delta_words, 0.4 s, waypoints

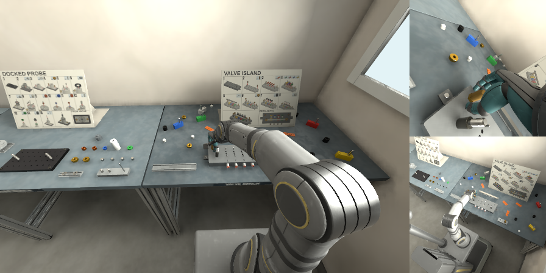R 38 511 461, 0 100 -1, -28 1 96, 29, tips 13 18 104, 18 60 105, 3 61 106. Base. Camera 552, 0 69 72, 100 0 0

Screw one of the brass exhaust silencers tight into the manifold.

R right 0 tipaway 0 close 11t500505500i500493500m500495499 B500500500
